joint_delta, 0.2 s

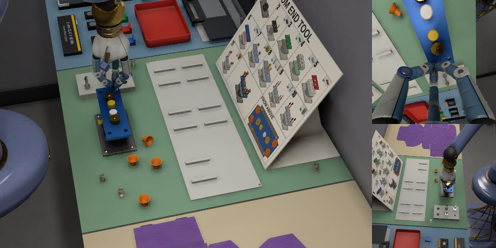R joints 24 23 51 117 -22 50 -89, 422 129 107, -1 1 -100, -62 78 2, 6, tips 0 -11 146, 10 5 147, -10 5 147. Torso joints 538. Base. Camera 231 -1067 1092, 22 69 -69, 95 -30 0

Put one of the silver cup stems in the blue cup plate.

R500500500500500500500504t500498500i502501500m498501500 B500500500
